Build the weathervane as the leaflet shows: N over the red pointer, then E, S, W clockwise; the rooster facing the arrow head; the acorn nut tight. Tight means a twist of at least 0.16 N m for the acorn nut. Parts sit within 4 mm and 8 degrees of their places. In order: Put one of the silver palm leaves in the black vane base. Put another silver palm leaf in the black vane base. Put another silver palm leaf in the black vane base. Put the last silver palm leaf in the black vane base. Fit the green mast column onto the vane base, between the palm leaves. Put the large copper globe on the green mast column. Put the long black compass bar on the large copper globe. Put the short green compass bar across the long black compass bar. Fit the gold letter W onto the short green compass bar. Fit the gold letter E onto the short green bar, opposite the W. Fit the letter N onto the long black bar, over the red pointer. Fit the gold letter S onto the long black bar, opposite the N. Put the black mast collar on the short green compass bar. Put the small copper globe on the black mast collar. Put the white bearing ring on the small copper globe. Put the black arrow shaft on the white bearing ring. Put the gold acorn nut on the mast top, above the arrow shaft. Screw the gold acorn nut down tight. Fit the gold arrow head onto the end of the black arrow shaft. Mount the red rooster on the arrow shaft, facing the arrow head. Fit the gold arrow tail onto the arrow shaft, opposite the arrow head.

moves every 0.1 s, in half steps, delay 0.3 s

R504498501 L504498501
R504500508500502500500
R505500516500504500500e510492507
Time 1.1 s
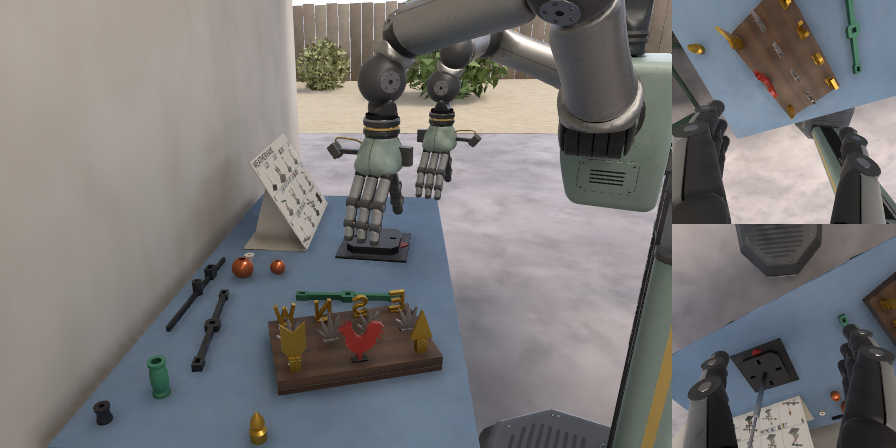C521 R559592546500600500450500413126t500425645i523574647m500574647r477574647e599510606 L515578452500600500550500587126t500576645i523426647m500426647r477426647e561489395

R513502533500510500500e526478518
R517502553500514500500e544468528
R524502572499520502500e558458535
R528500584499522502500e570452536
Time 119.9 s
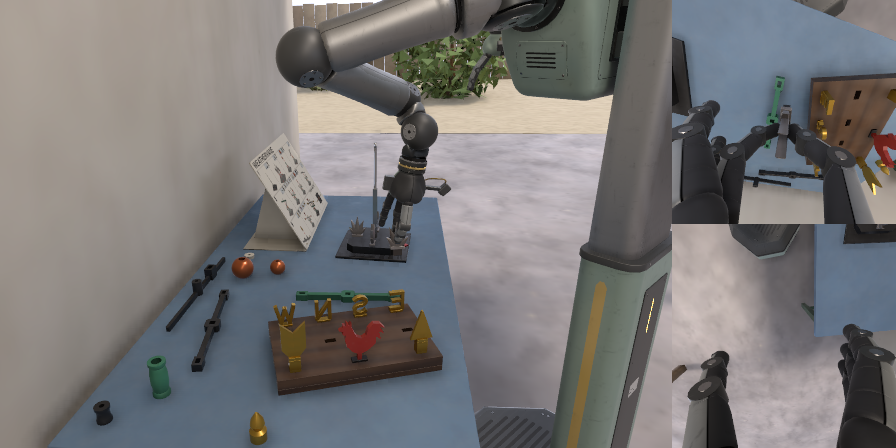C521 R621544649500600500401500516126t500425645i523574647m500574647r477574647e690459629 L532609513482598500504500400003t500511644i523422644m500490646r477422645e485511481

L529496574500508500500e526462611
L528496572500508500500e529474589
L527498573501508498500e529490568
L526498577501508498500e532490564
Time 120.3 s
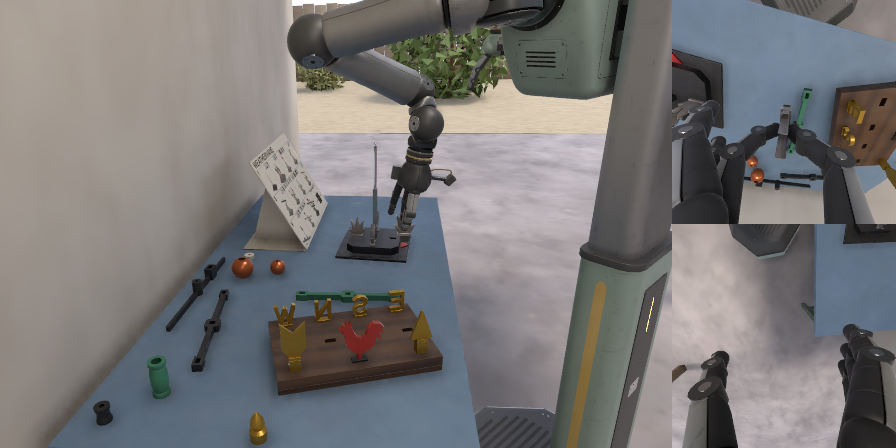C521 R621544649500600500401500516126t500425645i523574647m500574647r477574647e690459629 L538608530482598500498500400003t500511644i523422644m500490646r477422645e489504509

L524500577500508500500e537478570
L519500579500510500500e536478559
L514502578500510500500e531492543
L507506578503508499500e527500534
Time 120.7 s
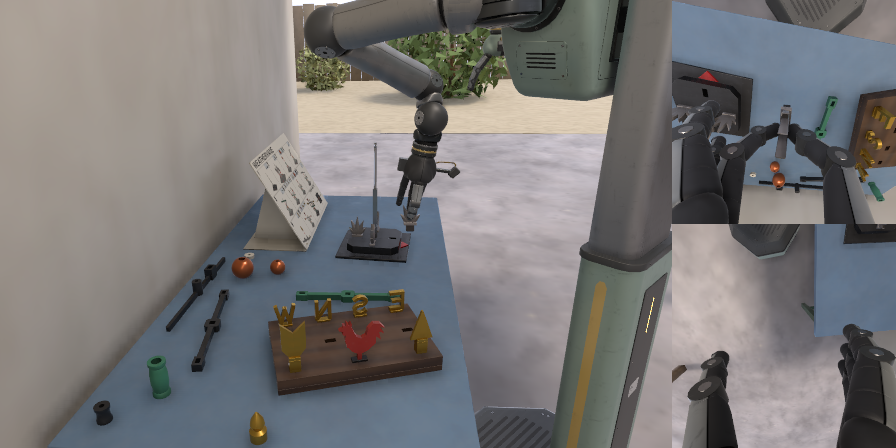C521 R621544649500600500401500516126t500425645i523574647m500574647r477574647e690459629 L543608547482598501492500400003t500511644i523422644m500490646r477422645e497501524

L499510577503506499500e526502531
L491510577502506501500
L487512576500508500500
L485516575500508500500
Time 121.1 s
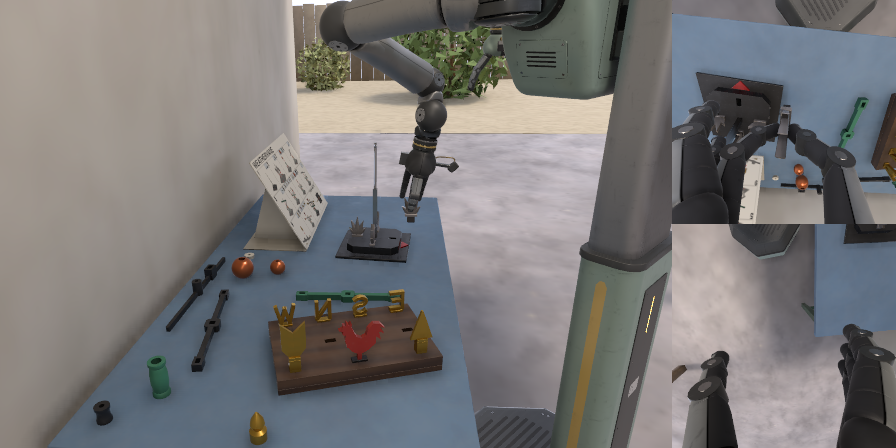C521 R621545649500600500401500517126t500425645i523574647m500574647r477574647e690459629 L545610565483598502486500401003t500511644i523422644m500490646r477422645e504500533

L482522570502506501500
L484540560503506499500
L485556541
L487562521
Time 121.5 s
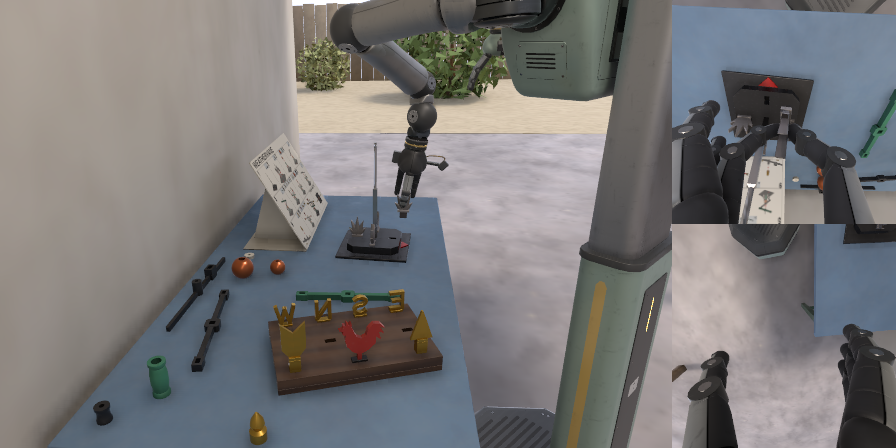C521 R621544649500600500401500516126t500425645i523574647m500574647r477574647e690459628 L542614582483598503481500402003t500511644i523422644m500490646r477422645e509502539

L491558503
L493544496
L495524494
L499508497
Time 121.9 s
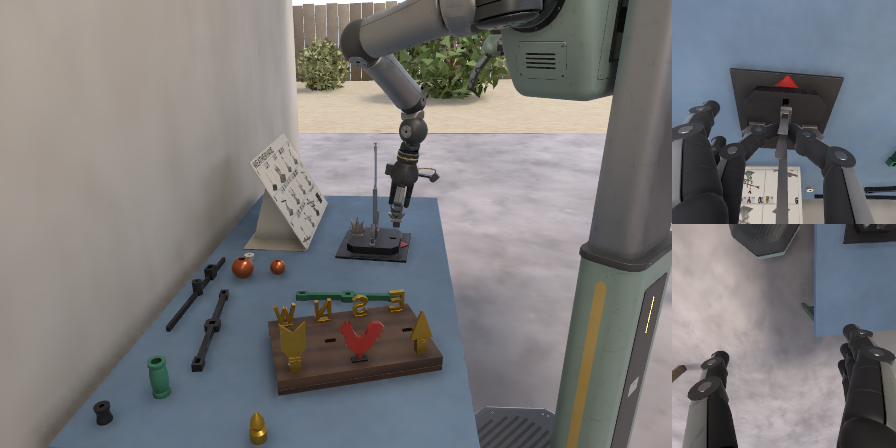C521 R621545649500600500401500516126t500425645i523574647m500574647r477574647e690459628 L539627588483599503479500402003t500511644i523422644m500490646r477422645e514511540

hold
hold
hold
hold
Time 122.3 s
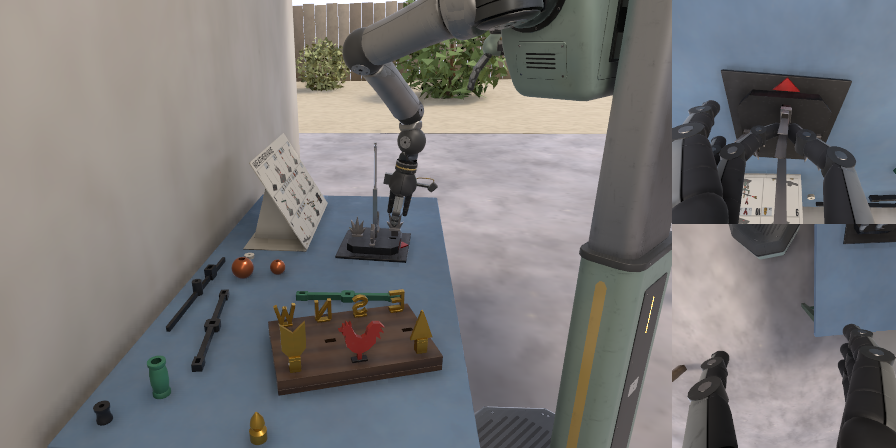C521 R621544649500600500401500516126t500425645i523574647m500574647r477574647e690459628 L539631588483599504479500402003t500511644i523422644m500490646r477422645e514513540

hold
L497498495
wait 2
Lt500479489i500501501m500535477
hold
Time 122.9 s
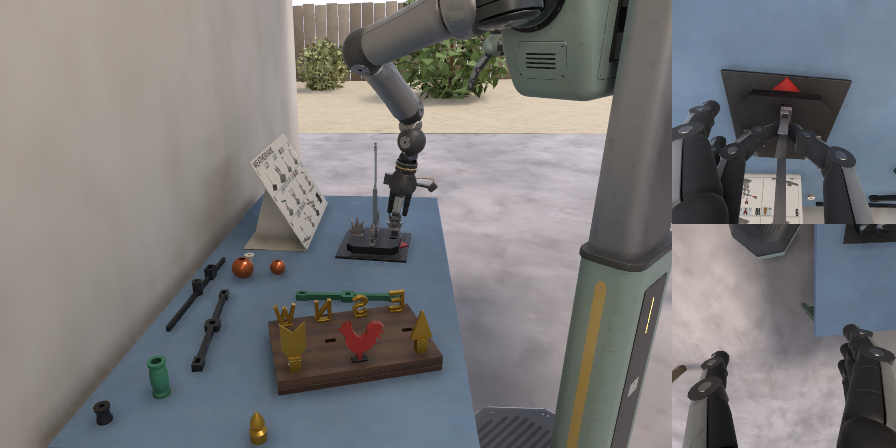C521 R621544649500600500401500516126t500425645i523574647m500574647r477574647e690459628 L538631588483599504479500402003t500511644i523422645m500490646r477422645e514513540

hold
L499500497504502499500
L495500496507504498500
L493502496508504496500
L494504498508504496500
L495504496505502497500
hold
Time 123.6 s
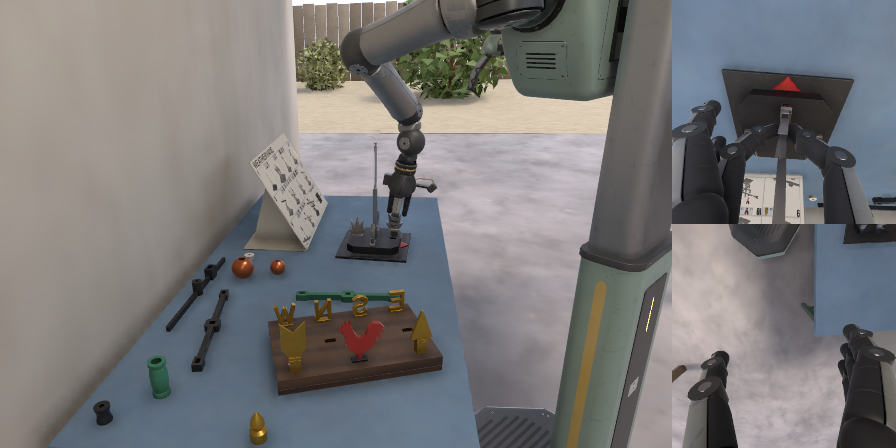C521 R621545649500600500401500517126t500425645i523574647m500574647r477574647e690459629 L538631588485599507478504403003t500511644i523423645m500490646r477422645e511513537

L501502498
L501502498
L499502497
L499502497
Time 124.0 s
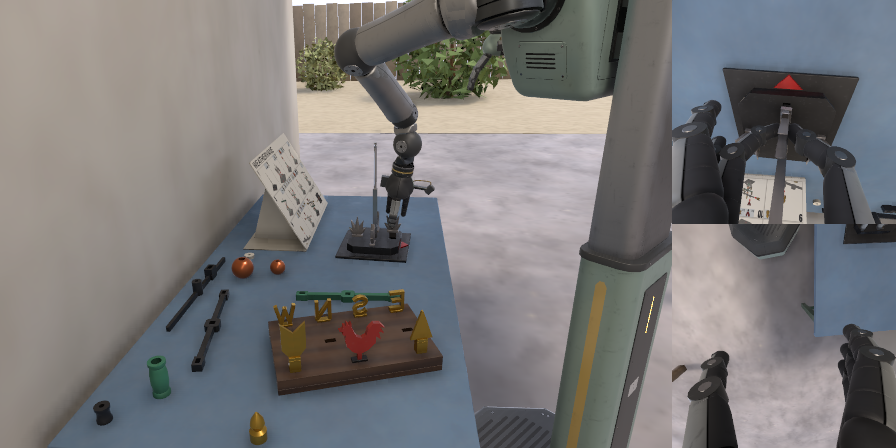C521 R621544649500600500401500516126t500425645i523574647m500574647r477574647e690459628 L537632588486599510476507403003t500511644i523423645m500490646r477422645e510513536

L499504497
L501506498
L501506498
L501506496
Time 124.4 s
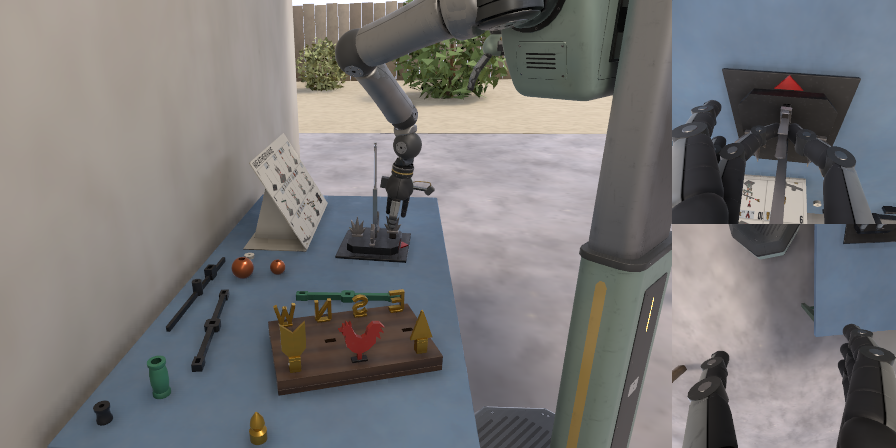C521 R621544649500600500401500517126t500425645i523574647m500574647r477574647e690459628 L537633588486599510476507403003t500511644i523423645m500490646r477422645e510514536

L501508496
L501508498
L501506498
L501504496
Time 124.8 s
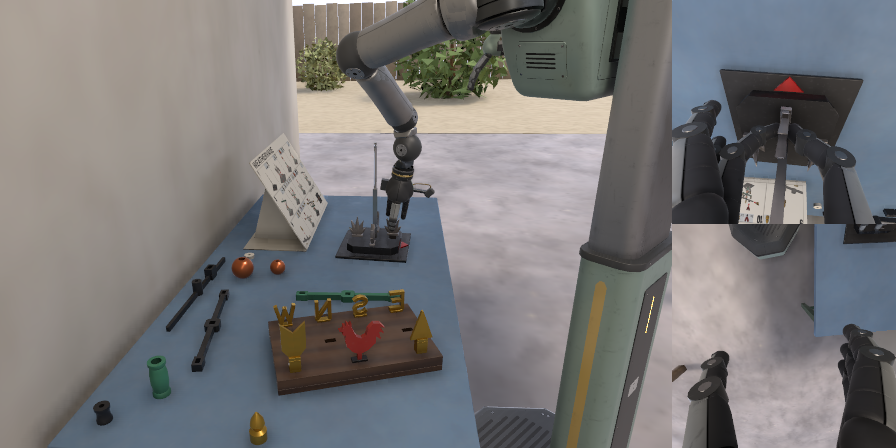C521 R621544649500600500401500516126t500425645i523574647m500574647r477574647e690459628 L537635588486599510477507403003t500511644i523423645m500490646r477422645e511515536

L501502496
L501502498
L501502498
L499502497
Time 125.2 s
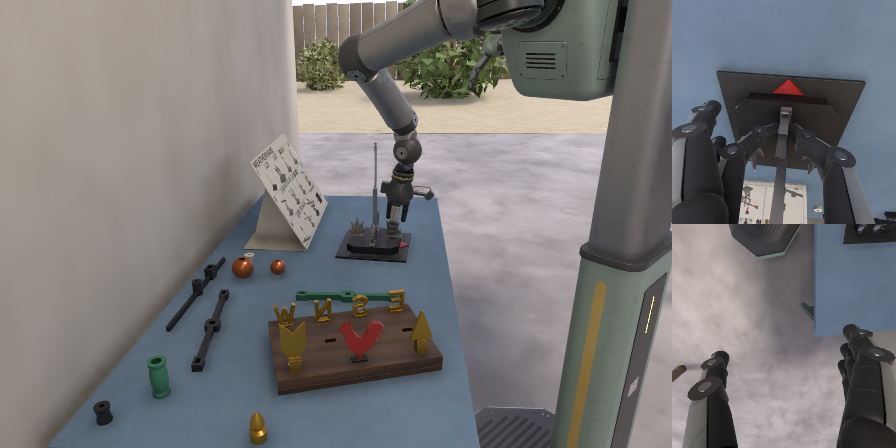C521 R621544649500600500401500516126t500425645i523574647m500574647r477574647e690459628 L537636588486599510476507403003t500511644i523423645m500490646r477422645e512516536

hold
hold
hold
hold
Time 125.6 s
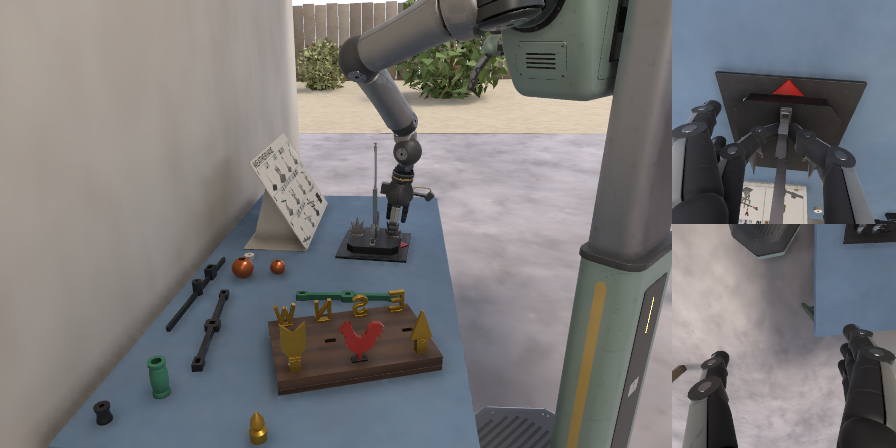C521 R621544649500600500401500516126t500425645i523574647m500574647r477574647e690459629 L537637588486599510476507403003t500511644i523423645m500491646r477422645e512517536

hold
L499498497
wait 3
Lt500487494m500523488
Lt500498499m500504498
Lt500501500m500499500
hold
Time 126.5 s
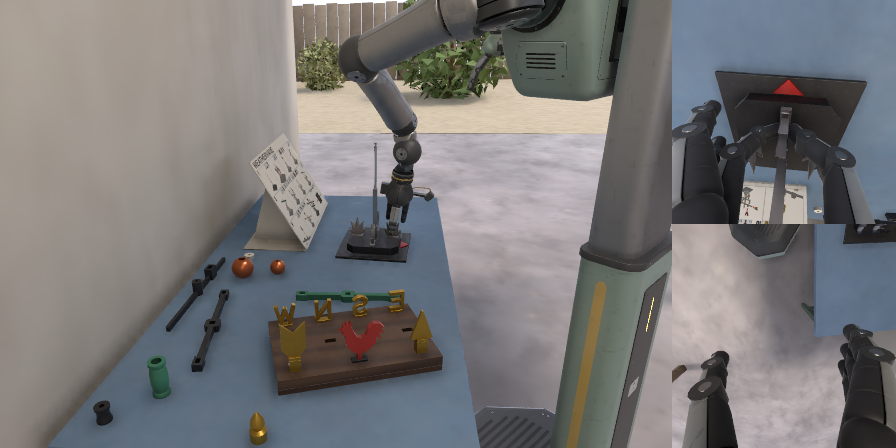C521 R621544649500600500401500516126t500425645i523574647m500574647r477574647e690459629 L537637588486599510476507403003t500511644i523423645m500490646r477422645e512517536

L501500498t500501500
Lm500500499
Lt500504500m500497500
Lt500509500i500489494m500491500r500489494
Lt500511500i500484491m500490500r500486492
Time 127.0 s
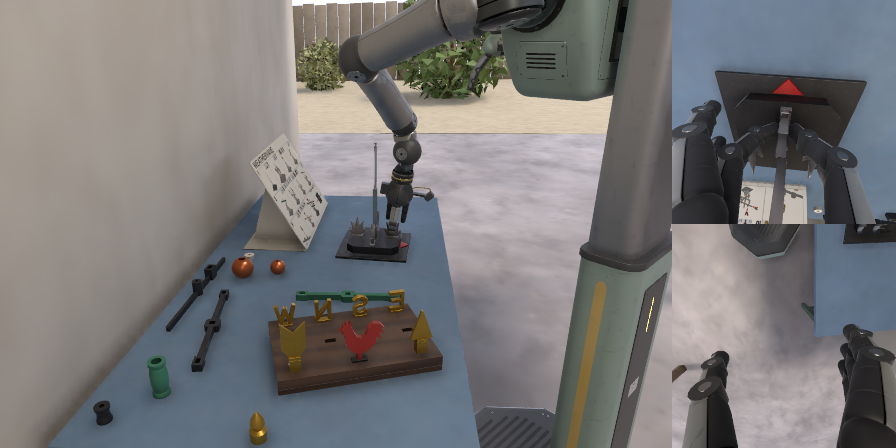C521 R621544649500600500401500516126t500425645i523574647m500574647r477574647e690459629 L537637588486599510476507403008t500514644i523423645m500488647r477422645e512517536

Lt500507500i500483490m500493500r500486492
Lt500503500i500485490m500497500r500487491
Li500490492r500489492
Li500494495r500491493
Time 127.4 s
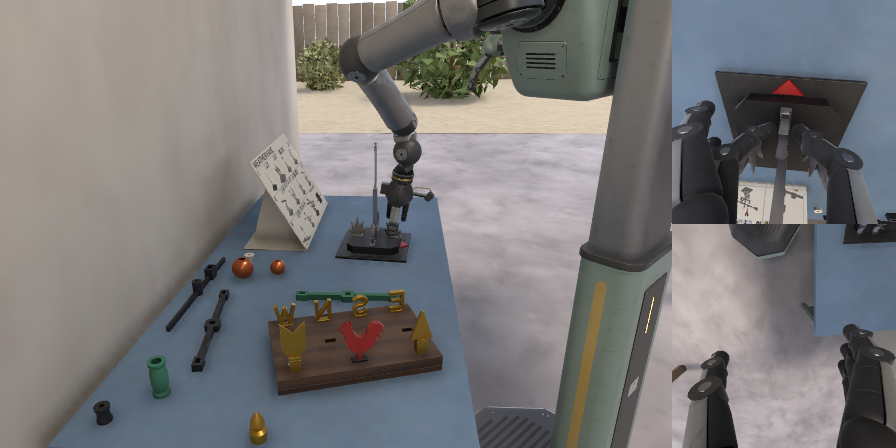C521 R621544649500600500401500516126t500425645i523574647m500574647r477574647e690459629 L537637588486599510476507403024t500522645i523411639m500480646r477412640e512517536

Li500496497
hold
hold
L503490499493500502500
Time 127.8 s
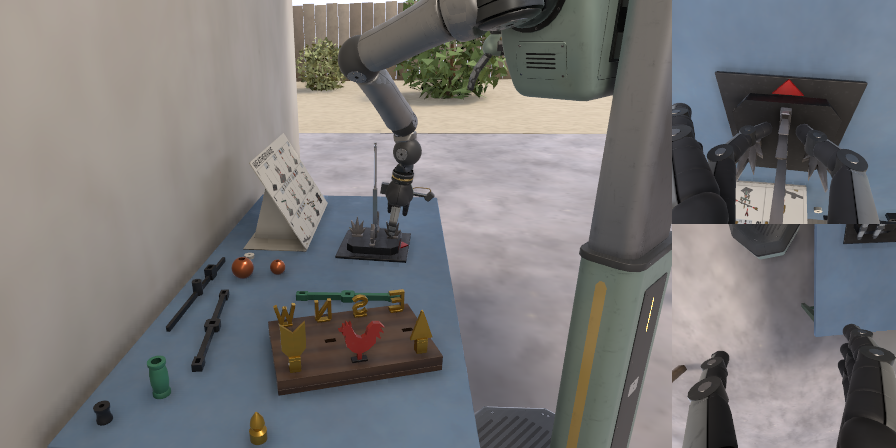C521 R621544649500600500401500516126t500425645i523574647m500574647r477574647e690459628 L537637588486599510476507403027t500523645i523399631m500479646r477399631e512517536

L505478497486500504500i500499499
L511458497
L514440494497500503500t500501500m500499500
L509428484499504502500
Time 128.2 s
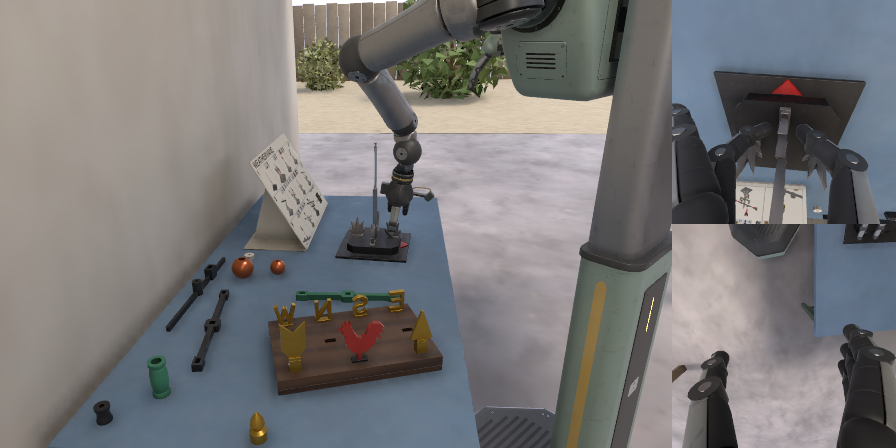C521 R621544649500600500401500516126t500425645i523574647m500574647r477574647e690459628 L537636588486599507476503403027t500523645i523399630m500479646r477398630e514516538

L501426469500510500500t500502500m500498500e470448489
L482442450499520497500
L464458434497530495500t500502500m500498500
L454472425496534492500
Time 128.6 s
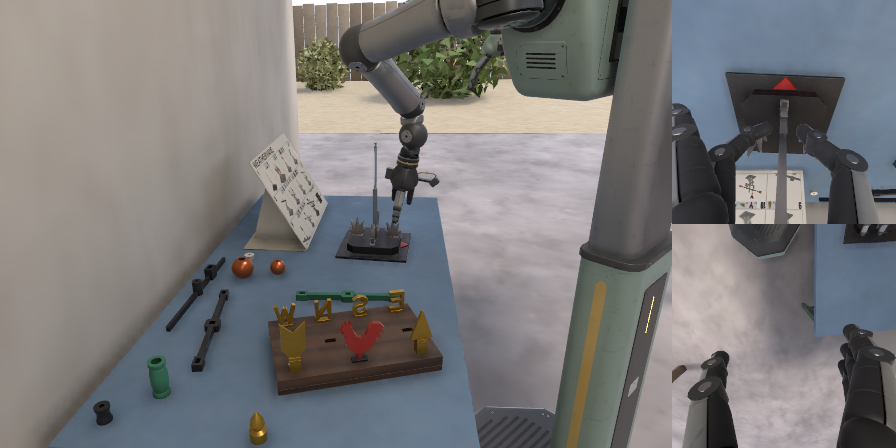C521 R621545649500600500401500517126t500425645i523574647m500574647r477574647e690459629 L540623586484599505474500403028t500524645i523399630m500478646r477398630e509507537

L451476422496536492500t500502500m500498500
L455480423496536492500e449464428
L455480423494534494500t500502500m500498500
L455478428494534494500
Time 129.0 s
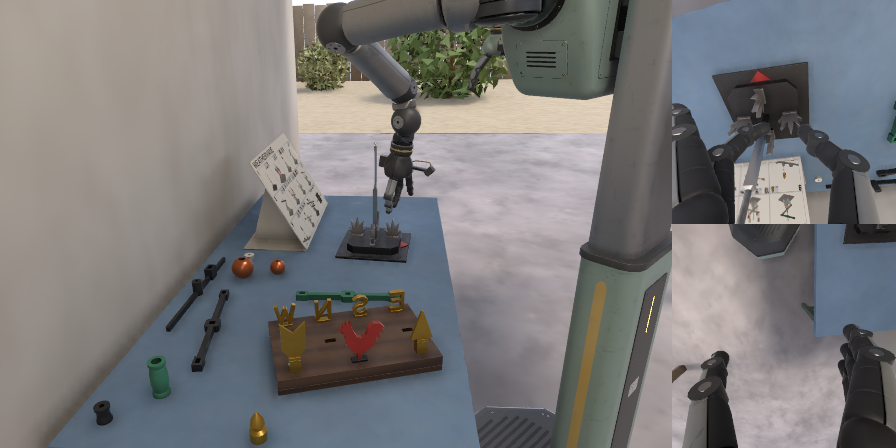C521 R621544649500600500401500516126t500425645i523574647m500574647r477574647e690459629 L532614572489599506453500412032t500526645i523399630m500476647r477398630e496498523

L457478430494534494500t500502500m500498500e463490411
L453482429494534494500m500499500
L451486428492534493500t500502500m500498500e477496418
L452486433490536493500m500499500e482496423
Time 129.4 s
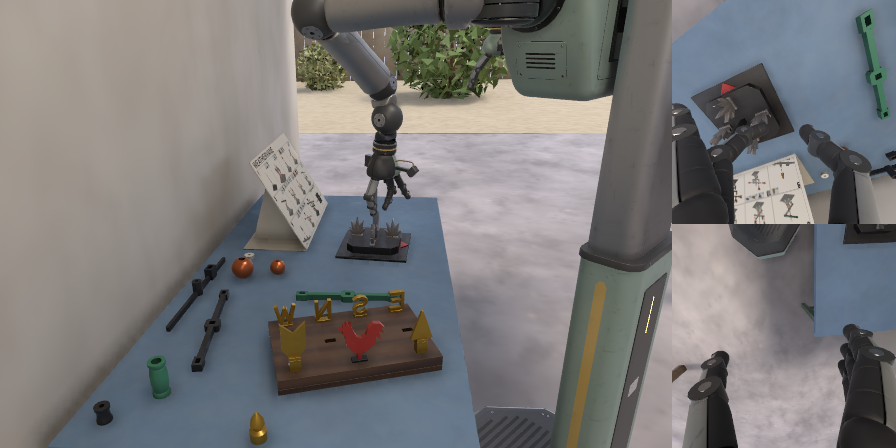C521 R621544649500600500401500516126t500425645i523574647m500574647r477574647e690459629 L522609556495600505431500428036t500527645i523399630m500474647r477398630e486492505

L454488438490534493500t500502500m500498500e488504429
L450492438489534495500m500499500
L448496438489534496500m500499500
L451496443489534496500t500501500m500499500e498502460
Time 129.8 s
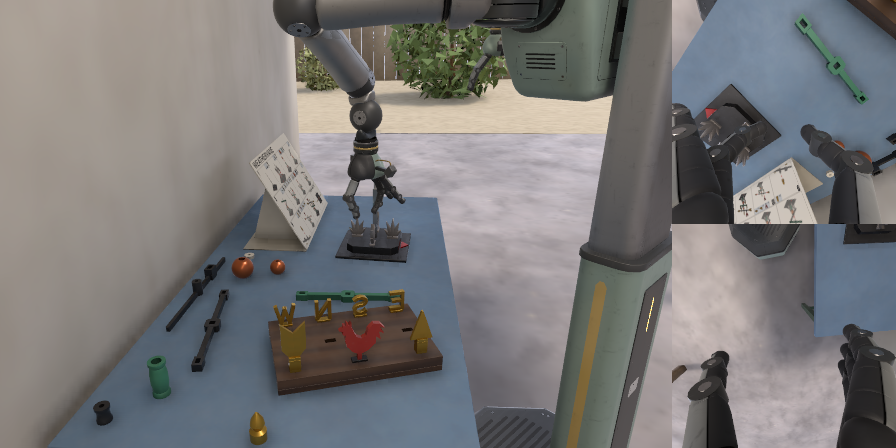C521 R621544649500600500401500516126t500425645i523574647m500574647r477574647e690459629 L512606541501600499415500448039t500529645i523399630m500472647r477398630e482492487

L451500441487532496500t500501500e499508468
L451502443484532497500t500501500m500499500
L450500445484534499500t500502500m500498500
L450500447485534500500
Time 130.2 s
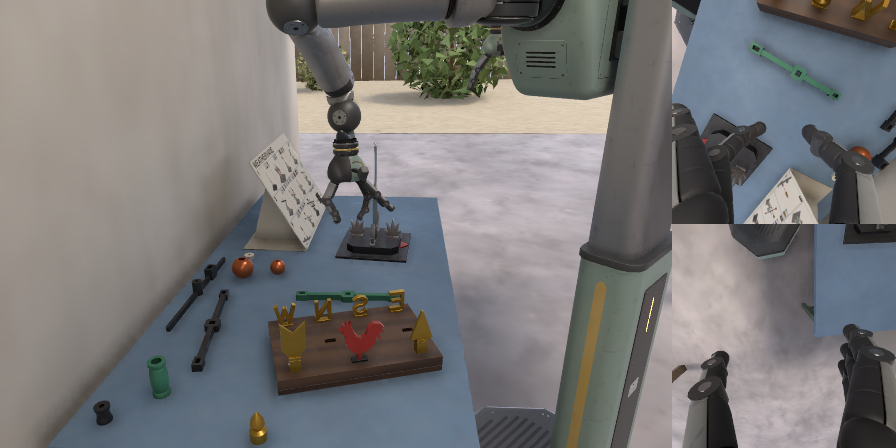C521 R621545649500600500401500517126t500425645i523574647m500574647r477574647e690459629 L501605528503599490404500472042t500530645i523399630m500471647r477398630e481492476

L449502449485532500500
L451502449485532502500
L453502450485532502500t500501500m500499500
L451502449484532503500
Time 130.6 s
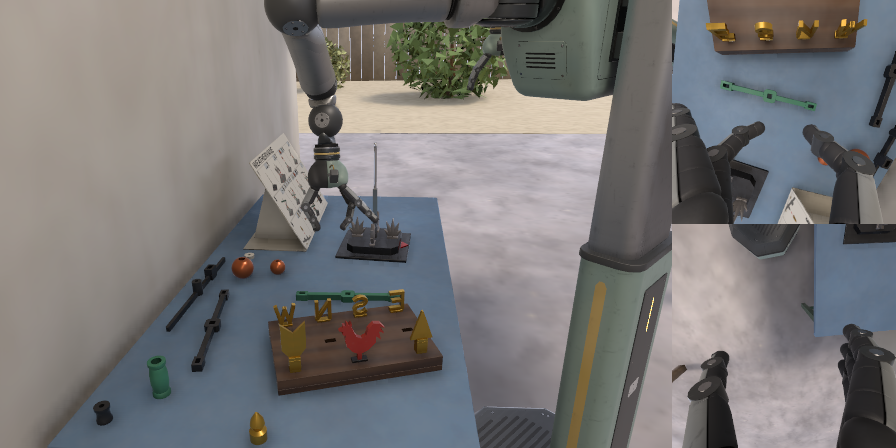C521 R621544649500600500401500516126t500425645i523574647m500574647r477574647e690459629 L489606516501598478400500497045t500532645i523399630m500470647r477398630e481490474

L451502447484532505500t500502500m500498500e500494508
L453502448484532505500e499492504
L454500446486532506500t500502500
L456500447486532506500e502508480
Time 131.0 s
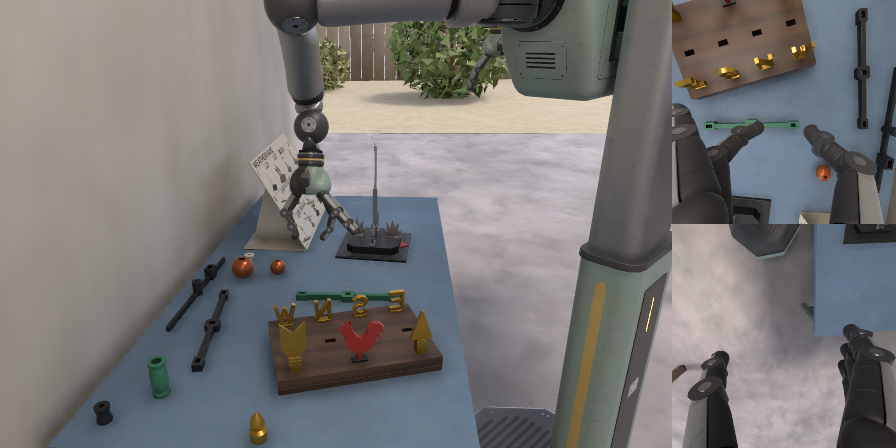C521 R621544649500600500401500516126t500425645i523574647m500574647r477574647e690459629 L478607504493594467402500521046t500533645i523399630m500469647r477398630e481490474

L454500446486532506500t500502500m500499500e501512475
L452504439485532508500e503514471
L452508439486532510500m500498500e505520464
L449512436488532513500e508524454
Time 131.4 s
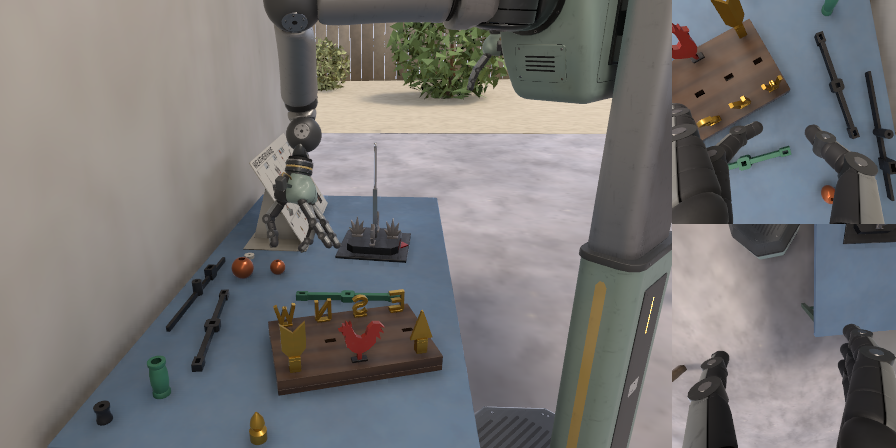C521 R621544649500600500401500516126t500425645i523574647m500574647r477574647e690459628 L467607493480590460411500545049t500534645i523399630m500468647r477398630e482491469

L449518434488530513500t500502500m500498500e510528447
L450518430488530513500e517532438
L452518431488530513500e521530433
L452522431489528515500m500499500e522524436
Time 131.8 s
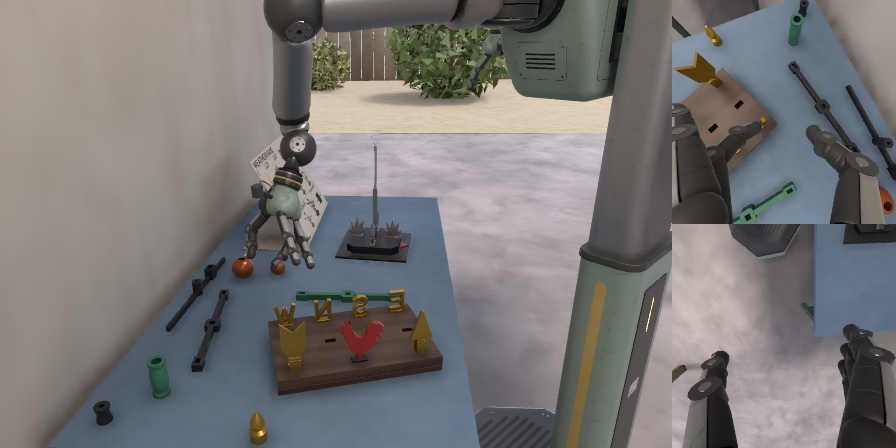C521 R621545649500600500401500517126t500425645i523574647m500574647r477574647e690460628 L456609479464583458424500565052t500535645i523399630m500466647r477398630e483495459

L450526430491526516500t500502500m500498500e522514442
L454526431491524516500e522510448
L459528431491524516500e522510455
L459530429493522517500e521510458
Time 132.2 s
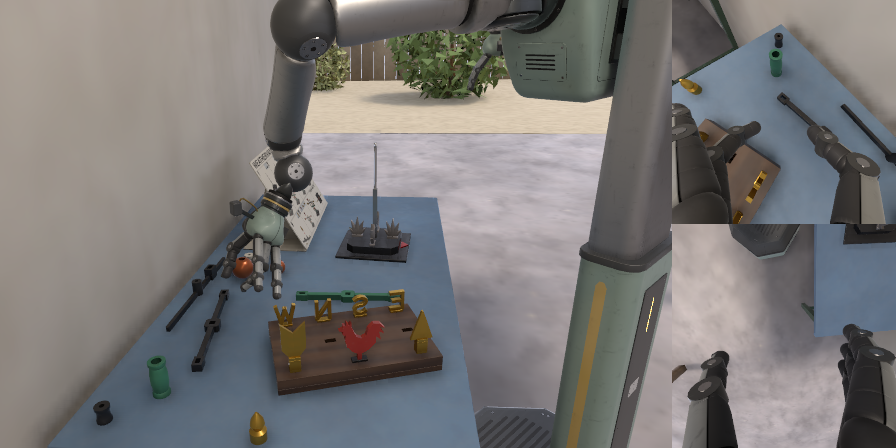C521 R621544649500600500401500516126t500425645i523574647m500574647r477574647e690459628 L444614464447575460440500580054t500537645i523399630m500465647r477398630e488500445

L458530426495522517500t500501500m500499500e519512464
L457532428495522515500t500501500e515522478
L455534436497520516500m500499500e510532495
L457540455499516510500e504542514
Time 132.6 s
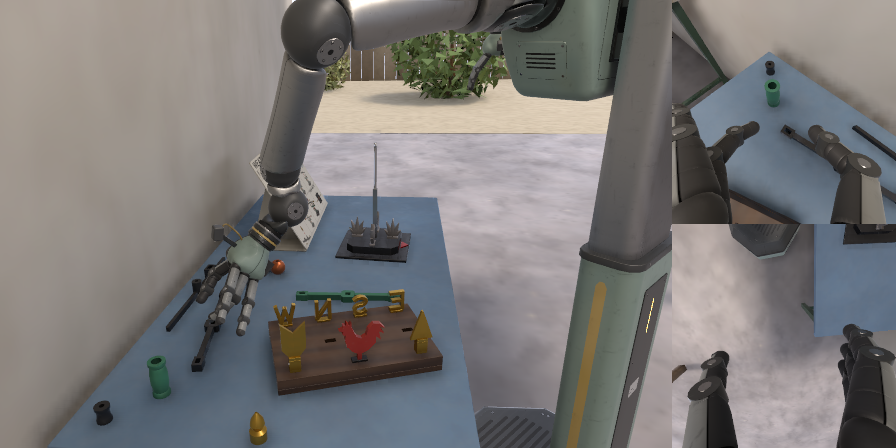C521 R621544649500600500401500517126t500425645i523574647m500574647r477574647e690459629 L434621448433565464454501589057t500538645i523399630m500464647r477398630e493503436

L462540474501510504500
L473530487501504503500
L487518496
L496508499
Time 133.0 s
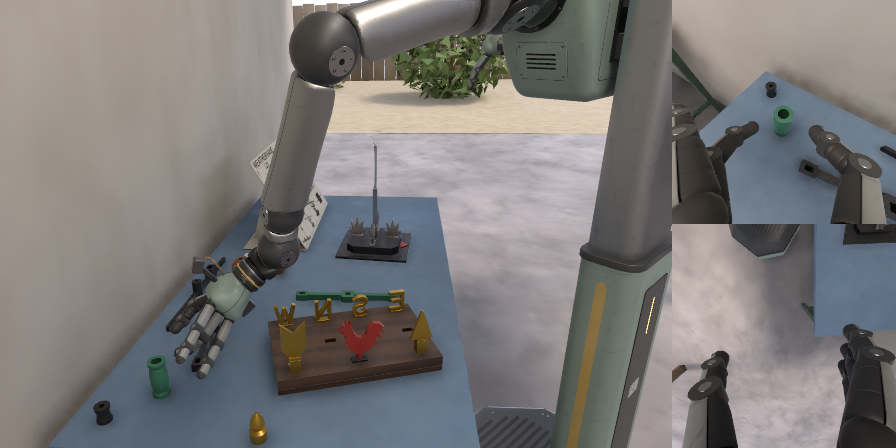C521 R621544649500600500401500516126t500425645i523574647m500574647r477574647e690459629 L423629436424558471465501594058t500539645i523399630m500463647r477398630e494511438

hold
hold
hold
hold
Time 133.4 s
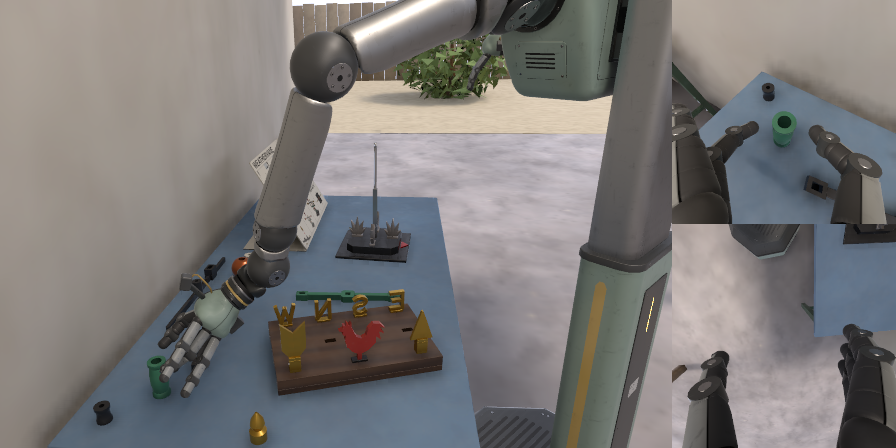C521 R621544649500600500401500516126t500425645i523574647m500574647r477574647e690459629 L420633435423557472466500594058t500539645i523399630m500463647r477398630e494514440

hold
L504498501
L504498501
hold
L502498501
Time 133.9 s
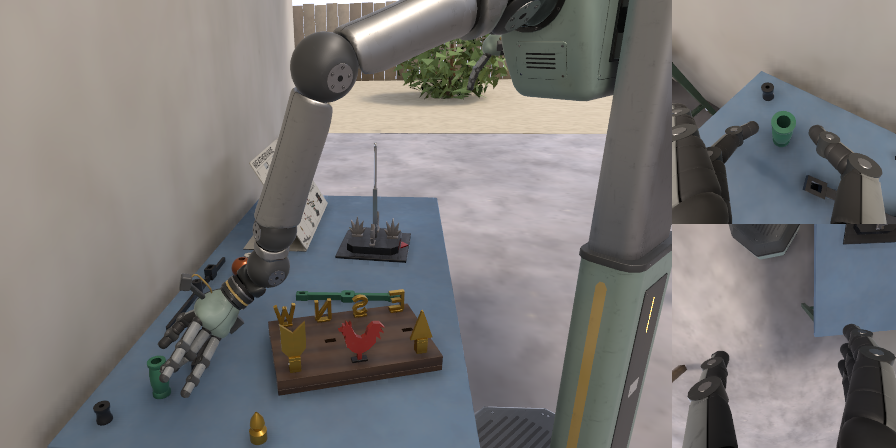C521 R621544649500600500401500516126t500425645i523574647m500574647r477574647e690459629 L420633435423557472466500594058t500539645i523399630m500463647r477398630e494514440

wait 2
L501500498
L499502497t500498500m500502500
L495506496i500499499m500503500
L492510493t500492499i500501501m500512498r500503502
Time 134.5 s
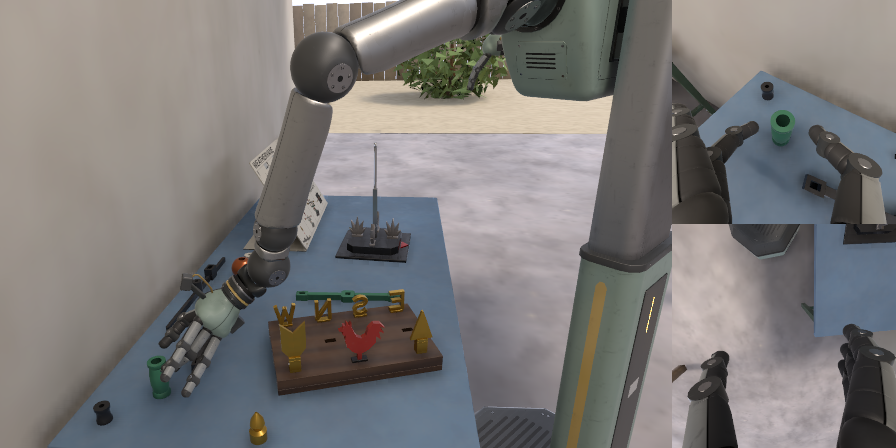C521 R621544649500600500401500516126t500425645i523574647m500574647r477574647e690459629 L420633435423557472466500594058t500539645i523399630m500463647r477398630e494514441

L490512493t500498500i500499498m500502500r500500499
L490512493t500496500m500503500r500499499
L492508493t500495500i500499499m500506500r500499500
L497504497t500500501i500497497m500501501r500499499
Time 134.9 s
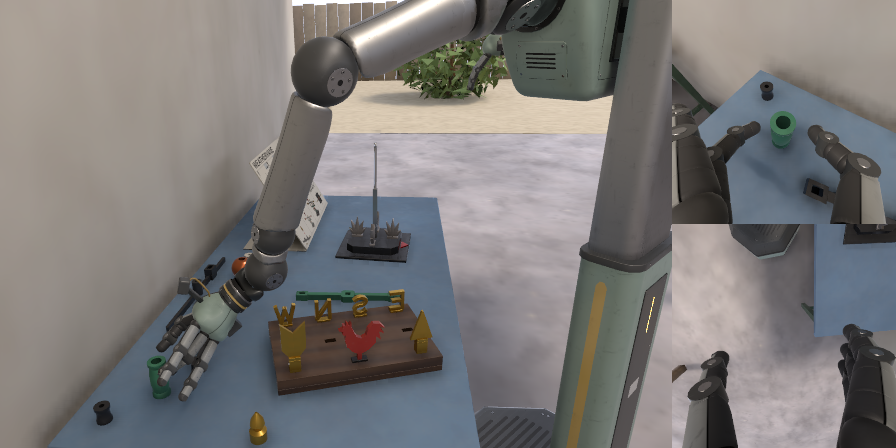C521 R621544649500600500401500516126t500425645i523574647m500574647r477574647e690459629 L419635434423557472466500594048t500535644i523400631m500469646r477400631e494517443

Lt500498500m500503500
Lt500500501m500497500
Li500497498m500498500
hold
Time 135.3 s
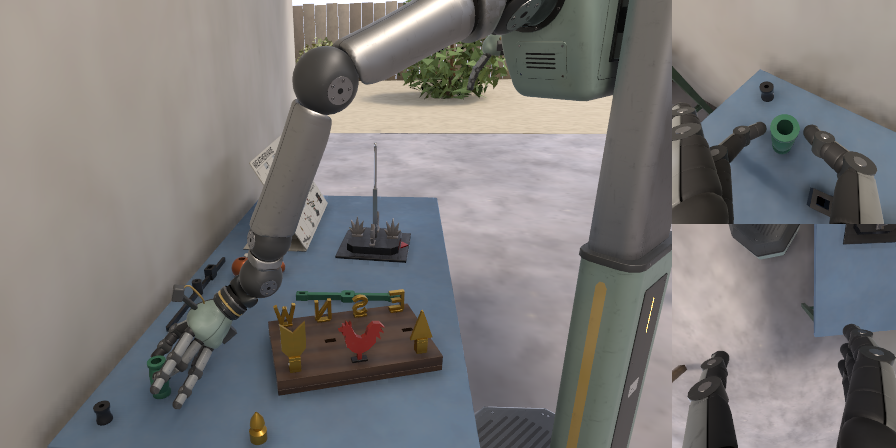C521 R621544649500600500401500516126t500425645i523574647m500574647r477574647e690459629 L417637433423557472466500594043t500532645i523401633m500472646r477398630e494519444

Li500496496
hold
Lt500496499i500498498m500503500
Lt500494499m500505500
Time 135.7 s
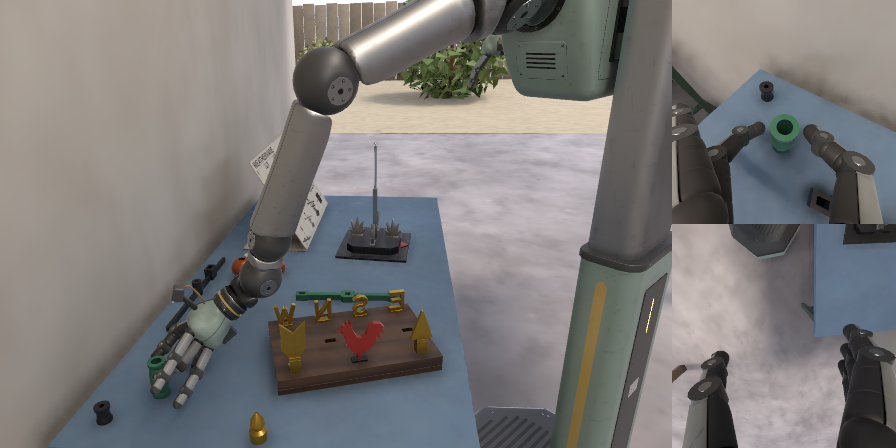C521 R621544649500600500401500516126t500425645i523574647m500574647r477574647e690459629 L417637433423557472466500594044t500532645i523400631m500470646r477398629e494519444

hold
Lt500495500m500505500
Lt500496500m500505500
Lt500496500m500505500
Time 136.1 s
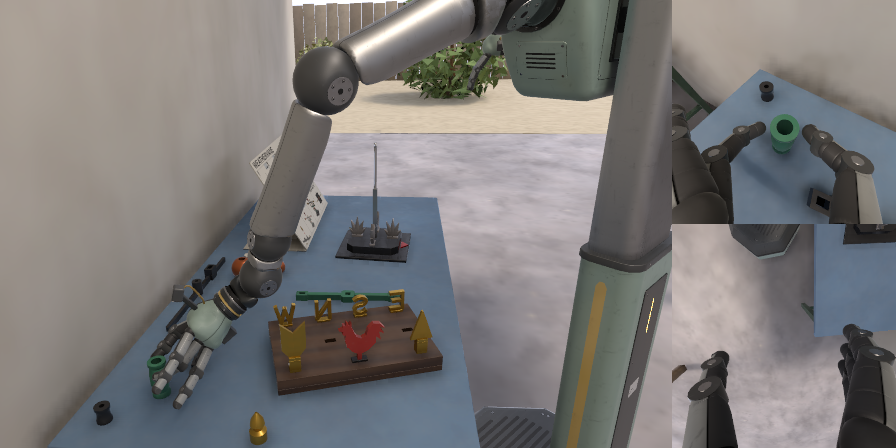C521 R621544649500600500401500517126t500425645i523574647m500574647r477574647e690459629 L417637433423557472466500594038t500529645i523397629m500473646r477398629e494519444

Lt500496500m500505500
Lt500497499i500501501m500506498
Lt500488496i500505504m500519493r500501502
Lt500479492i500506505m500531485r500504503
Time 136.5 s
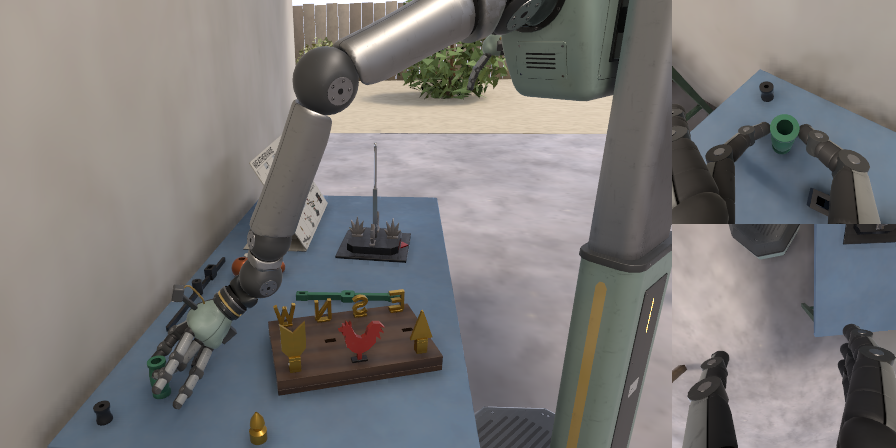C521 R621544649500600500401500516126t500425645i523574647m500574647r477574647e690459629 L417637433423557472466500594030t500525645i523397629m500477647r477398629e494519444

Lt500477490i500506505m500534483r500506505
Lt500476490i500506505m500534483r500506505
Li500506505r500506505
Lt500478491i500507505r500507505
